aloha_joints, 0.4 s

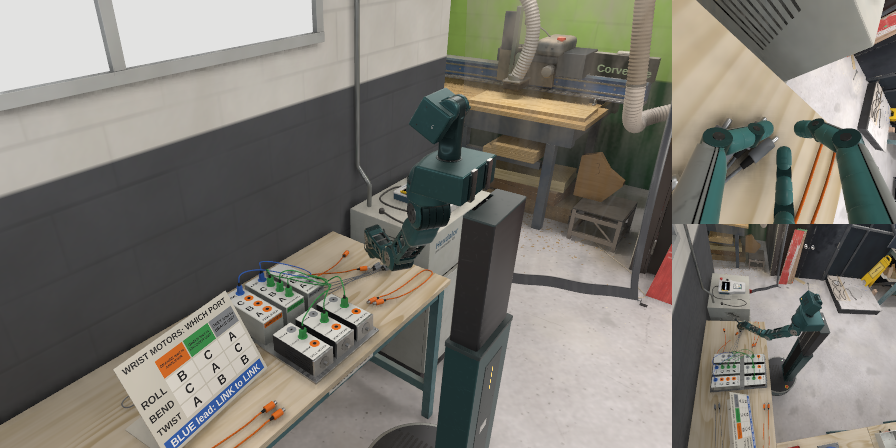R joints 35 30 57 -12 -50 130, 461 -406 43, -27 -62 -74, -94 0 34, 28, tips 0 -23 152, 19 11 152, -19 11 152. Torso joints 752. Base. Camera -559 1183 1252, 56 -67 -48, -78 -63 -2
[0.613, 0.519, 0.995, -0.204, -0.870, 2.265, 0.19, 0.000, -0.023, 0.152, 0.019, 0.011, 0.152, -0.019, 0.011, 0.152, 0.752, 0.000, 0.000, 0.000]

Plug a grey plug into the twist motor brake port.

[0.568, 0.514, 1.005, -0.317, -0.920, 2.457, 0.19, 0.000, -0.023, 0.152, 0.019, 0.011, 0.152, -0.019, 0.012, 0.152, 0.752, 0.000, 0.000, 0.000]
